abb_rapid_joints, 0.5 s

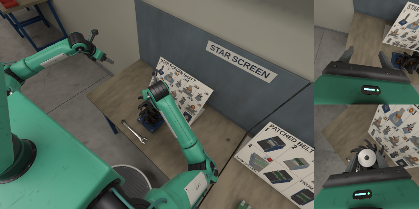R joints 45 17 -53 114 -140 88 18, 546 45 300, 37 44 -82, 77 -64 1, 56. L joints 26 65 -21 119 -125 77 31, 584 402 336, 57 -5 -82, -9 -100 0, 80. Torso joints 778. Base. Camera 147 -255 956, 46 30 -83, 57 -82 2
T_ROB_R: MoveAbsJ [44.7,16.9,-52.9,114.4,-139.5,88.0,18.4], vmax, fine, tool0;
T_ROB_R: g_MoveTo 56.3;
T_ROB_L: MoveAbsJ [26.2,64.7,-21.0,118.9,-124.7,76.9,30.9], vmax, fine, tool0;
T_ROB_L: g_MoveTo 79.7;
Set_torso [777.7];
Set_base [0.0,0.0,0.0];

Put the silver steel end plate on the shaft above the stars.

T_ROB_R: MoveAbsJ [44.1,17.0,-53.4,114.1,-140.2,87.0,18.2], vmax, fine, tool0;
T_ROB_R: g_MoveTo 39.9;
T_ROB_L: MoveAbsJ [26.3,64.6,-21.0,119.0,-124.7,77.0,31.0], vmax, fine, tool0;
Set_base [-0.2,0.0,0.0];
